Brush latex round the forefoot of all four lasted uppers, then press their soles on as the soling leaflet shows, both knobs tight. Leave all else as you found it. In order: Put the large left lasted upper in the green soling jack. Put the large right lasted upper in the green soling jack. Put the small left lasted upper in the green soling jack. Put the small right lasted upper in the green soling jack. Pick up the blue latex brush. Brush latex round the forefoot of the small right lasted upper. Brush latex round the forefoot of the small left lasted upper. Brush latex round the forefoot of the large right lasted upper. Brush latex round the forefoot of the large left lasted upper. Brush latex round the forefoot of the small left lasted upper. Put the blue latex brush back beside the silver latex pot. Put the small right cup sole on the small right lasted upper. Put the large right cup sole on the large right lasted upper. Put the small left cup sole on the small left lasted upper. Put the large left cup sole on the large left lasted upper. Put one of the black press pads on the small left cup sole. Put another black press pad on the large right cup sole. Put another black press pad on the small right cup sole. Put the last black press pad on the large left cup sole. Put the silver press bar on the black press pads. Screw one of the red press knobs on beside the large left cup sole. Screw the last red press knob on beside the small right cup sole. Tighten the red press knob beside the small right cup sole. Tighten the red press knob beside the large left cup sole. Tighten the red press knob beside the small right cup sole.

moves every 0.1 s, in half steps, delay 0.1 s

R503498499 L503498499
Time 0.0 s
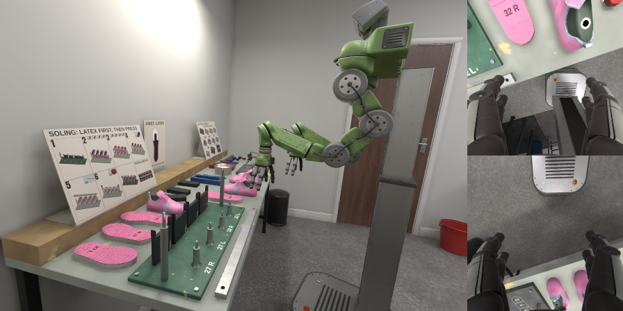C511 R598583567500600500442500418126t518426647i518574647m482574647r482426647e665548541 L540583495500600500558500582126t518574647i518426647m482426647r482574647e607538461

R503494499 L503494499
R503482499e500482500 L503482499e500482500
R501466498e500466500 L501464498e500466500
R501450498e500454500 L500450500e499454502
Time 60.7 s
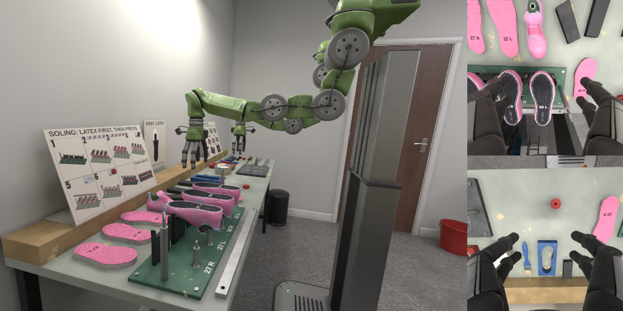C511 R505555560500600500476500403083t518450646i518550646m482550646r482450646e573513535 L458554465500600500524500597112t518564647i518436647m482436647r482564646e530496443

B544515501
B538513501
B530509500
B521506500
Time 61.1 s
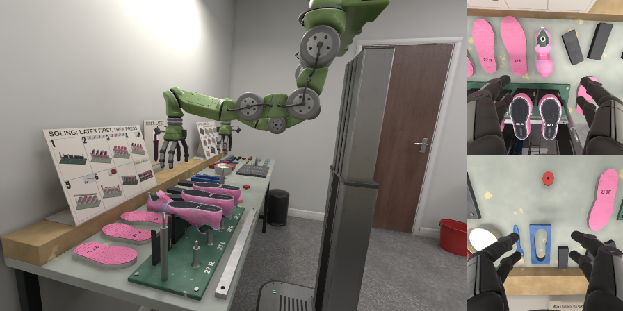C511 R487555558500600500477500403083t518450646i518550646m482550646r482450646e557513533 L440554463501600500524500597112t518564647i518436647m482436647r482564646e514496441

B510503500
L508494502
hold
hold
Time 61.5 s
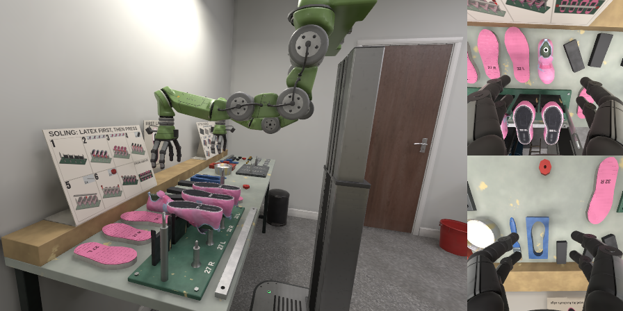C511 R483555558500600500477500403083t518450646i518550646m482550646r482450646e555513533 L436554463500600500524500597112t518564647i518436647m482436647r482564646e511496441

hold
hold
hold
hold
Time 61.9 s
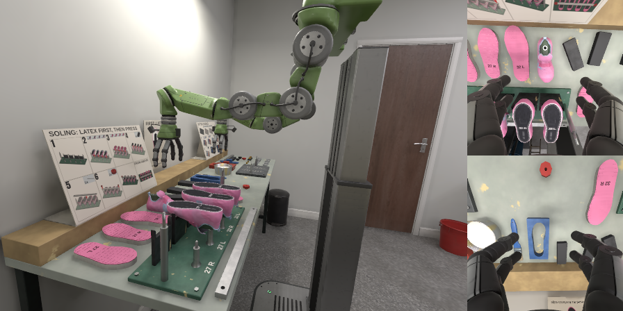C511 R484555559500600500476500403083t518450646i518550646m482550646r482450646e554513533 L437553463500600500524500597112t518564647i518436647m482436647r482564646e511496441

hold
hold
hold
L504532500t500495500i500504500m500504500r500495500
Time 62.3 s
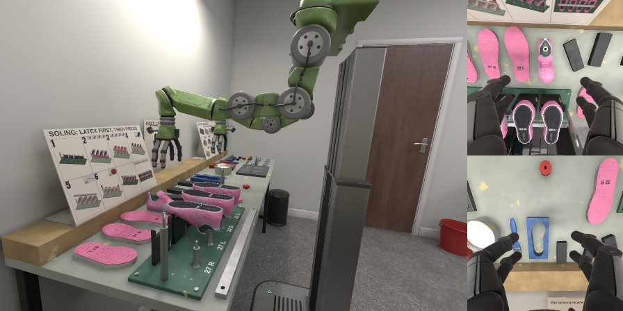C511 R484555558500600500477500403083t518450646i518550646m482550646r482450646e554513533 L437553463500600500524500597112t518564647i518436647m482436647r482564646e511496441

L502570501500498500500t500494500m500505500r500494500
L503602502500496500500i500504500r500494500
L503610502499496502500i500505500m500505500r500494500
L506616501499496502500t500499500m500505500r500494500
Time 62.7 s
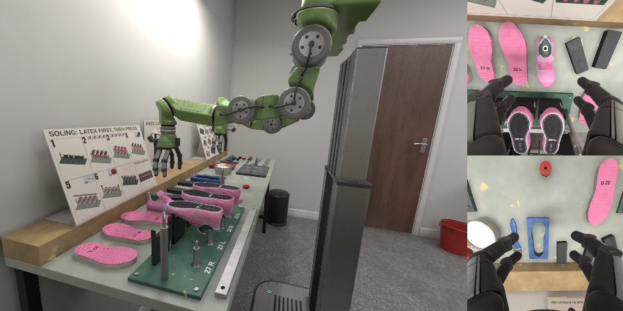C511 R484555559500600500476500403083t518450646i518550646m482550646r482450646e554513533 L437568464501600500522500598103t518559647i518440647m482440647r482558646e511502442

L506616501501496503500t500498500i500505500m500505500r500494500
L506612501t500497500i500505500m500505500r500494500
L505608498t500497500i500505500m500505500r500494501
L503586499t500496500i500505500m500505500r500494501
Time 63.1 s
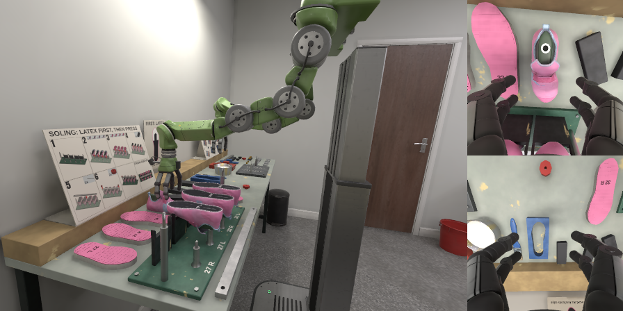C511 R484555559500600500477500403083t518450646i518550646m482550646r482450646e554513533 L438592464501600500520500598094t518556647i518446647m482446647r482551646e508508443

L503564499t500496500i500505500m500505500r500494500
L502532501t500496500i500505500m500505500
Lt500496500i500505500m500505500r500495500
Lt500496500i500505500m500505500r500495500
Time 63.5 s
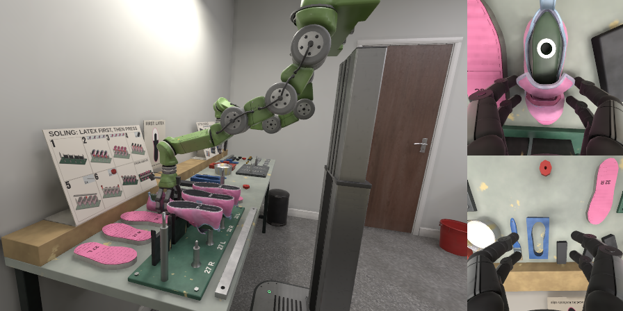C511 R483555559500600500477500403083t518450646i518550646m482550646r482450646e554513533 L438603464500600500520500598084t518552647i518452647m482452647r482544646e505508443

Lt500496500i500505500m500505500r500495500
Lt500496500i500505500m500505500r500495500
Lt500496500i500505500m500505500r500495500
Lt500496500i500505500m500505500r500501500
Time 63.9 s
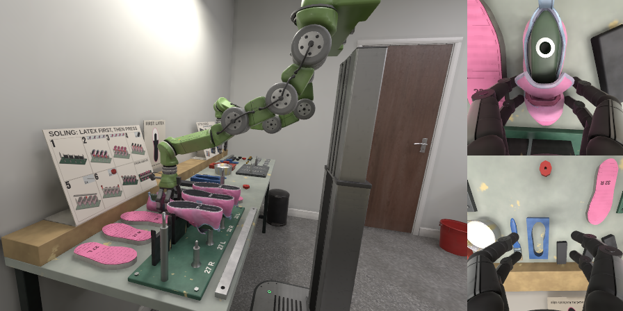C511 R484555559500600500477500403083t518450646i518550646m482550646r482450646e554513533 L438603464500600500520500598073t518547647i518457647m482457647r482540647e506509443

Lt500496500i500505500m500501500r500501500
Lt500495500i500505500m500499500
Lt500495500i500500499m500499500
Lt500495500i500499500
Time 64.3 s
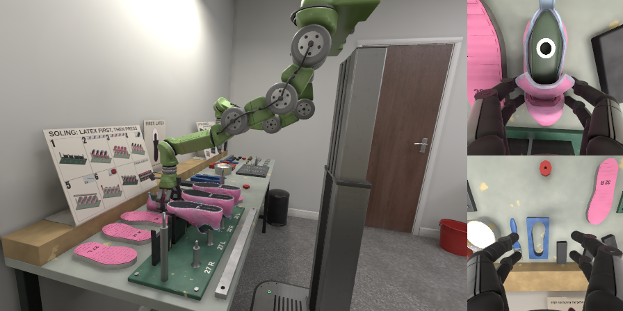C511 R484555558500600500477500403083t518450646i518550646m482550646r482450646e554513533 L438603464500600500520500598064t518541647i518461647m482458647r482541647e506509443

Lt500495500
Lt500495500
Lt500495500
Lt500495500
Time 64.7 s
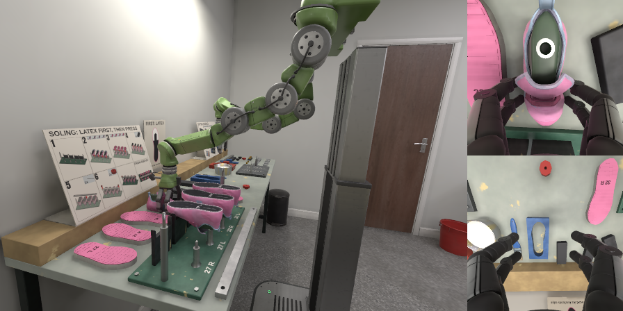C511 R484555559500600500477500403083t518450646i518550646m482550646r482450646e554513533 L438603464500600500520500598059t518535647i518460647m482457647r482541647e506509443

Lt500495500
Lt500495500
Lt500498500i500504500m500504500r500496500
Lt500494498i500511499m500511499r500489499
Lt500489497i500518498m500518498r500483498
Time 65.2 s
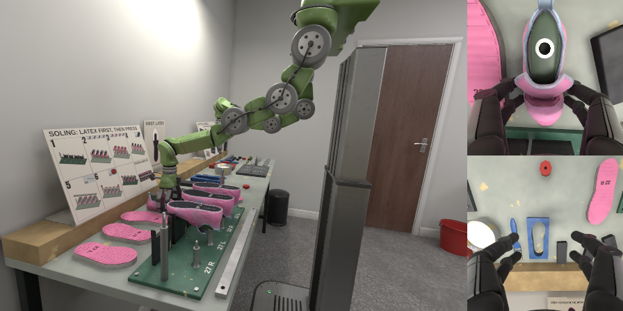C511 R484555559500600500477500403083t518450646i518550646m482550646r482450646e554513533 L438603464500600500520500598054t518531647i518461647m482459647r482539647e506509443

Lt500488497i500518497m500518497r500483497
hold
R502498497497500501500t500502500i500498500m500497500r500503500 L503492499i500515497m500515498
R503494486486502504500t500503500i500494500m500493500r500506500 L503464499
R505488471474502506500t500502500i500498500m500497500r500502500 L503430499e519500495
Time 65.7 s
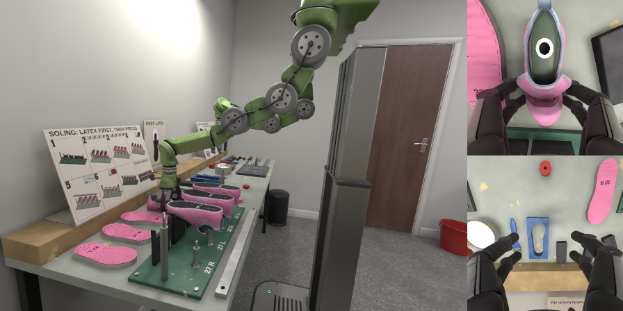C511 R483555558499600498476498403082t518451646i518549646m482549646r482451646e554512534 L438603464500600500520500598047t518528646i518464646m482463646r482536646e507509443

R506480456460502510500t500503500i500494500m500494500r500505500 L500394500
R507478447451504514500t501500500i500501500m500502500r500499500 L503372499
R507478442446506516500 L503362502500508500500
R508478440446504516500t500499500 L507368504498520499500
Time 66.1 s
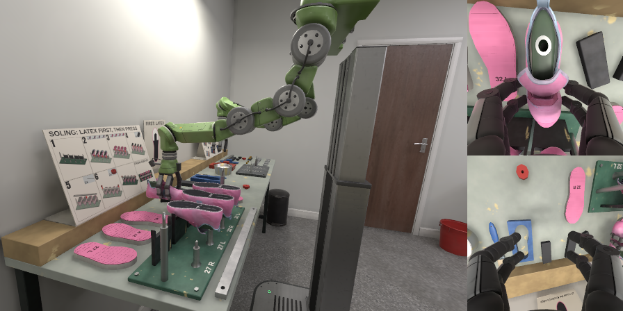C511 R484551548491595470475469408076t519453646i518545646m482545646r482454646e558509535 L438581464499600500520500598045t518526646i518466646m482464646r482534646e512506441

R506478439446504516500 L511400509499542497500
R505480438443504516500 L515438511499564497500
R505480438443504516500 L518466512499576497500
R505480438445504517500e524520495 L518474512500580500500
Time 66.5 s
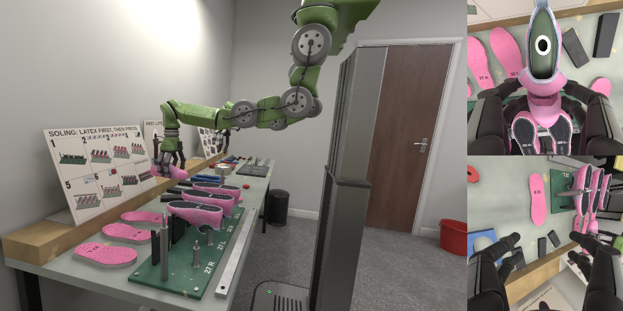C511 R484546535481575437478434428078t518453646i518547646m482547646r482453646e563510535 L440564466500600500552500585043t518526646i518466646m482465646r482534646e514502442

R505480437445504517500e525524491 L520476513500580500500
R508480436444504519500e526528487 L522478514500578500500e503504504
R508478436444504519500 L522476514500578504500
R505482437446506518500 L523480513500576509500
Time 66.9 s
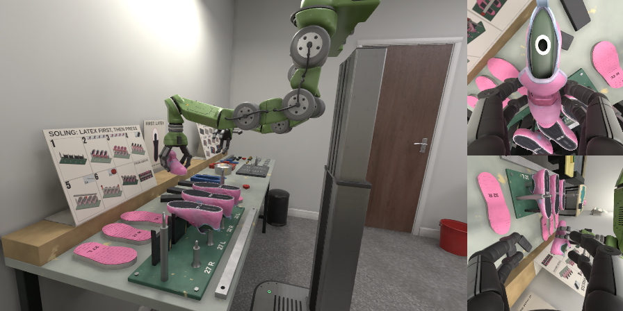C511 R485541521471543415486410459078t518453646i518547646m482548646r482453646e569515532 L444560469499600500590501545043t518526646i518467646m482465646r482534646e518504442

R505484441449506517500 L523478513498576515500
R505486446454504518500 L521480512498574520500
R505488457464502515500 L518480512502574526500
R503492470476502510500 L514480512507572529500
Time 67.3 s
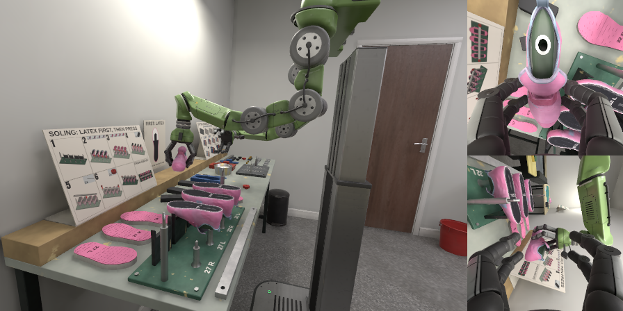C511 R485537509465509407497400492078t518453646i518547646m482548646r482453646e573519529 L448556472487599502599513492043t518526646i518467646m482466646r482534646e527510441

R503496483488502505500 L511482513510572531500
R504498493495502502500 L507482513515570531500
L507482513520568530500
L509482509524568527500
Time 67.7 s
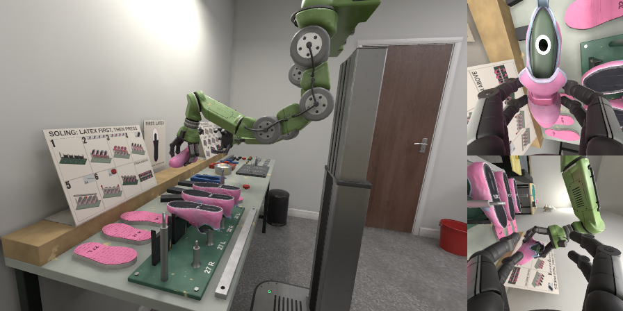C511 R486536507464500407500400500078t518453646i518547646m482548646r482453646e574520528 L449552475471593521578536448043t518526646i518467646m482466646r482534646e537517435

L513484505528570524500
L517484503531570522500
L519484504533568518500
L522484505535570515500
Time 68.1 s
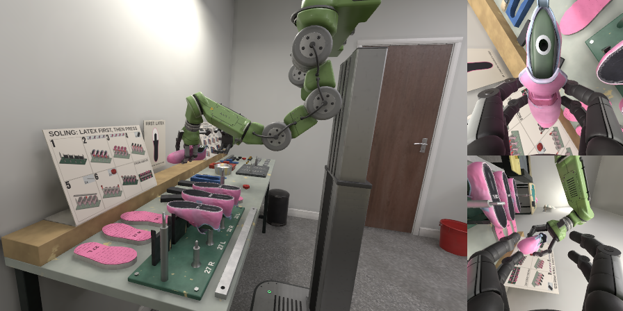C511 R485536507464500407500400500078t518453646i518547646m482548646r482453646e574520528 L451549478474581553539558429043t518526646i518467646m482466646r482534646e540520430

L522484505536570509500
L524484506537570503500
L525482509541566500500
L527480513548558499500
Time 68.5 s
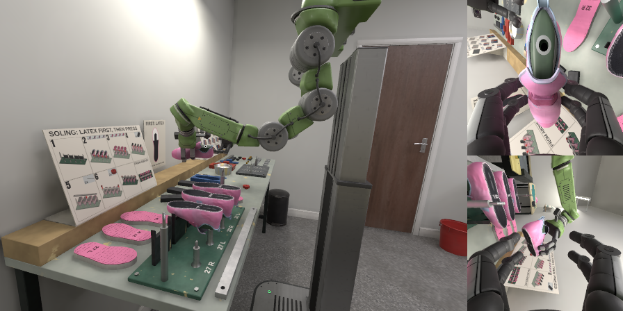C511 R485536507463500407500400500078t518453646i518547646m482548646r482453646e574520528 L457545480502563578501578437043t518526646i518467646m482466646r482534646e530518428

L532476516560538495500
L537472523570518486500
L538472535569506483500
L536476545560500483500
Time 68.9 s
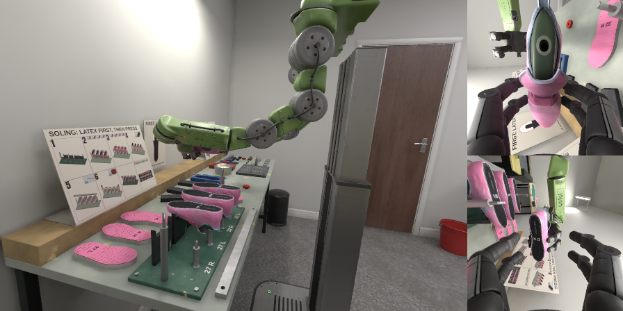C511 R485536507464500407500400500078t518453646i518547646m482548646r482453646e574520528 L463539485523524594494597477043t518526646i518467646m482466646r482534646e526519427

L531484551538500489500
L521494548516500495500
L510496531
L505498512
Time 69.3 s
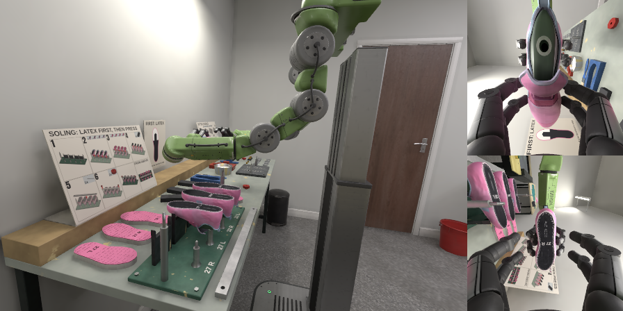C511 R486536507464500407500400500078t518453646i518547646m482548646r482453646e574520528 L468536495524500597500600500043t518526646i518467646m482466646r482534646e529521429

hold
hold
hold
hold
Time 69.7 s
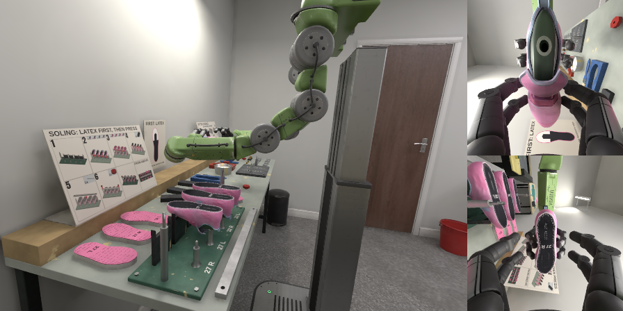C511 R485536507464500407500400500078t518453646i518547646m482548646r482453646e574520528 L469536495524500597500600500043t518526646i518467646m482466646r482534646e529521429

R501498498
hold
hold
hold
R498498478t500506500i500494500m500494500r500505500
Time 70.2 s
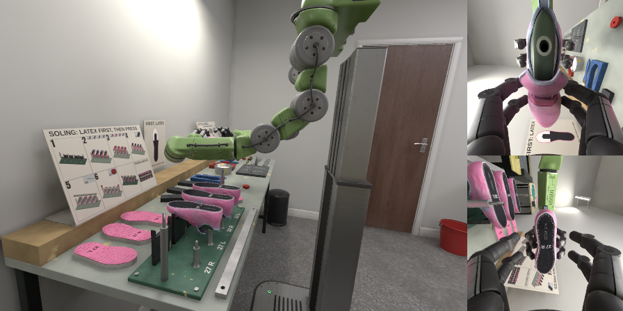C511 R485536506464500407500400500078t518453646i518547646m482548646r482453646e574520528 L468536495524500597500600500043t518526646i518467646m482466646r482534646e529521429

R493498459
R490500444501498498500m500494500r500505500
R490500444t500505500i500495500m500494500r500505500
R491498454501500498500t500505500i500495500r500505500
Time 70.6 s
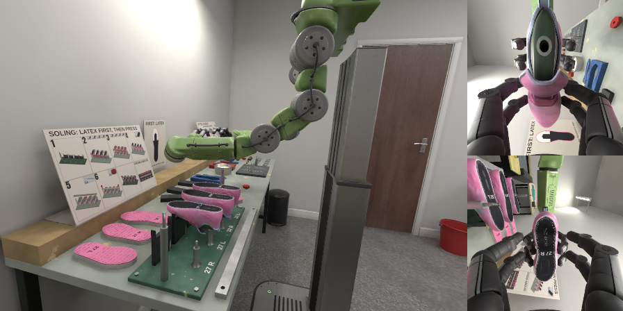C511 R483536498464501407499400500067t518459646i518542646m482542646r482458646e575520526 L469536495524500597500600500043t518526646i518467646m482466646r482534646e529521429

R495498468t500505500i500495500m500495500r500505500
R498498483t500505500i500495500m500495500r500505500
R501498494t500505500i500495500m500495500r500505500
Rt500505500i500495500m500495500r500505500
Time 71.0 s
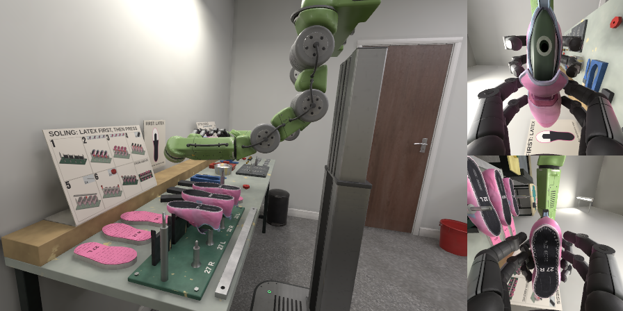C511 R482536492464501407499400499055t518465646i518536646m482536646r482463646e576520525 L469536495524500597500600500043t518526646i518467646m482466646r482534646e529521429

Rt500505500i500495500r500505500
Rt500505500i500495500m500496500r500505500
Rt500505500i500496500m500496500r500505500
Rt500505500i500496500m500496500r500505500
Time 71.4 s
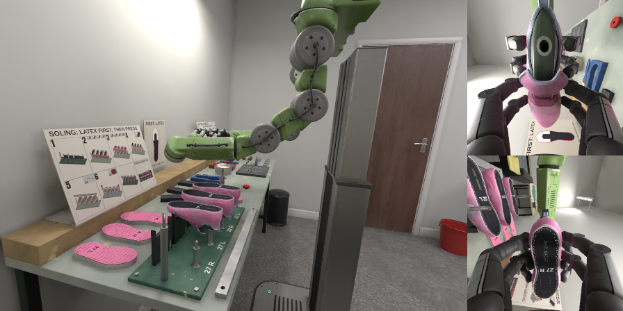C511 R482536492464501407499400499043t518471646i518530646m482531646r482469647e576520525 L469536495524500597500600500043t518526646i518467646m482466646r482534646e529521429

Rt500505500i500496500m500501500r500505500
Rt500505500i500496500r500505500
Rt500499500i500501500r500505500
Rr500505500
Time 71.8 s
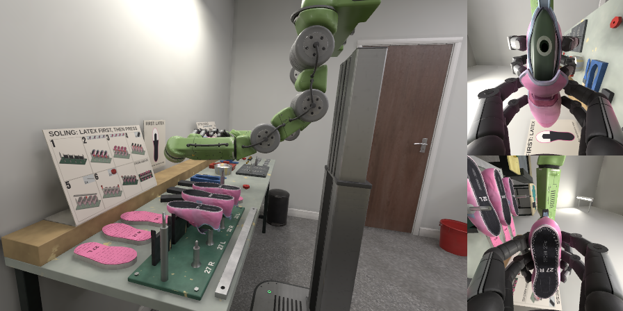C511 R482536492464501407499400499038t518474647i518529647m482532646r482475647e576520525 L469536495524500597500600500042t518526646i518468646m482466646r482534646e529521429

Rt500503499i500496499m500497500r500503499
Rt500509498i500489498m500490499r500509497
Rt500513497i500483496m500484497r500515495
Rt500512496i500482495m500483496r500517494 Lt500495499i500507499m500507499r500491499
R503496499t500512496m500485496 Lt500498500i500502500m500502500r500497500
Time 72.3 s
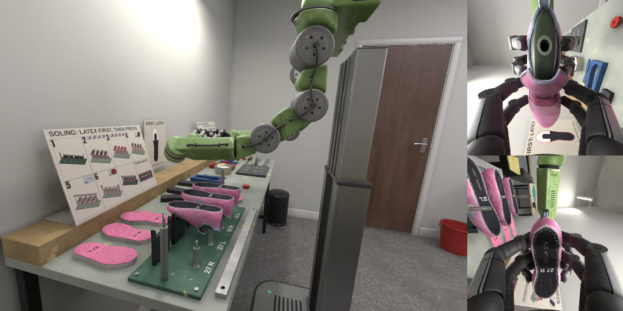C511 R482536492464501407498400499033t518477646i518526646m482529646r482477646e576520525 L469536495524500597500600500041t518526646i518468646m482467646r482533646e529521429

Rr500516495 L503496499t500501500i500499500m500499500r500501500
R503494499 L503494499t500502500i500498500m500497500r500502500
R503494499i500485496 Lt500502500i500497500m500497500r500503500
R503494499 L503496499t500503500i500496500m500496500r500503500
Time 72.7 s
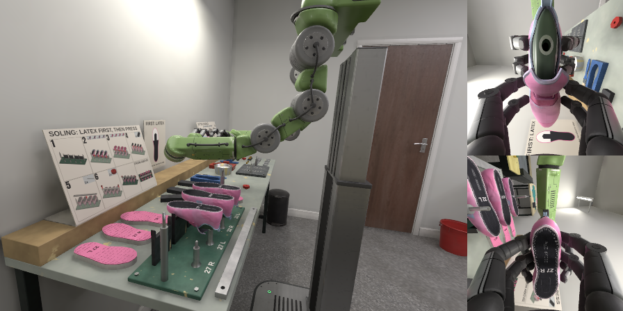C511 R482535492464501407498400499032t518478646i518525646m482528646r482477646e576520525 L469535495524500597500600500045t518528646i518467646m482465646r482535646e529521429

R502494501 L503496499t500507500i500493500m500494500r500506500
R502494501 L503494499t500514500i500488500m500489500r500511500
R502494501 L500496496t500518500i500484500m500485500r500515500
R503496499 L496496470t500515500i500489500m500489500r500511500
